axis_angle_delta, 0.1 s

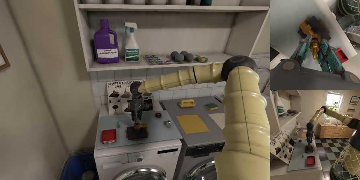R 701 -415 162, -1 0 -100, -16 99 0, 30. Camera 128 -49 761, 75 -46 -49, -52 -85 0

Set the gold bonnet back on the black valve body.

position: 0.0 0.1 0.0; rotation: -0.20 -0.81 -0.56 0.1; gripper: 0.0
